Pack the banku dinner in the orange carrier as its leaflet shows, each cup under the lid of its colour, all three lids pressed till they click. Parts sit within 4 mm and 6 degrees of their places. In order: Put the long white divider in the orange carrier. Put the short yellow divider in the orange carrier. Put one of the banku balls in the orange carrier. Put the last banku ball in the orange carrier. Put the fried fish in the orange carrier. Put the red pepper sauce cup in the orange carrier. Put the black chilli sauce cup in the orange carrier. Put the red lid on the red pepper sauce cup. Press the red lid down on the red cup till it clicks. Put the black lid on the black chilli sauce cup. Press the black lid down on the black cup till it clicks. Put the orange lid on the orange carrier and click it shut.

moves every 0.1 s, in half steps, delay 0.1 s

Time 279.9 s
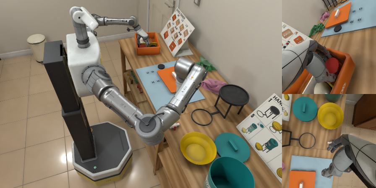C546 R563696448518568571496573431068t512508634i526593636m507593635r489543571e511666361 L505750641500600501412499548053t512487634i525418635m507419636r489454562e398693640

L499498498500500500500
L499498498500500500500
hold
hold
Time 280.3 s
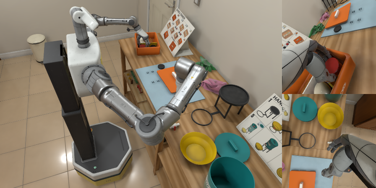C546 R563697448518568571496573431068t512508634i526593636m507593635r489543571e511666361 L505750641500600501413500549053t512487634i525418635m507419636r489454562e398693640

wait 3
L500500500
L498500501499500498500
L497500500498500497500
L497502500496500495500
